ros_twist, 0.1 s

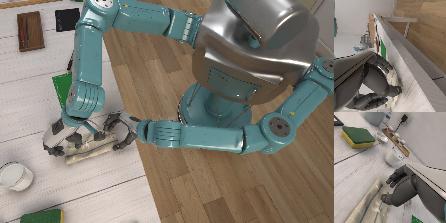R 720 -375 783, -1 2 -100, 73 -68 -2, 32, tips 15 23 124, 21 70 125, 4 70 125. L 627 -285 765, 53 -49 -69, 64 77 -6, 52, tips 15 -13 124, 21 -81 125, 4 -81 125. Camera 840 -50 1430, -49 -16 -86, -42 91 7

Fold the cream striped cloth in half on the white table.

right_twist: {linear: {x: 0.000, y: 0.000, z: 0.000}, angular: {x: 0.00, y: 0.00, z: 0.00}}
right_gripper: {position: 0.032}
right_thumb: {thumb_x: 0.000, thumb_y: 0.000, thumb_z: 0.000}
right_index: {index_x: 0.000, index_y: 0.000, index_z: 0.000}
right_middle: {middle_x: 0.000, middle_y: 0.000, middle_z: 0.000}
left_twist: {linear: {x: 0.000, y: 0.000, z: 0.000}, angular: {x: 0.00, y: 0.00, z: 0.00}}
left_gripper: {position: 0.053}
left_thumb: {thumb_x: -0.007, thumb_y: -0.014, thumb_z: -0.001}
left_index: {index_x: 0.000, index_y: 0.000, index_z: 0.000}
left_middle: {middle_x: 0.000, middle_y: 0.000, middle_z: 0.000}
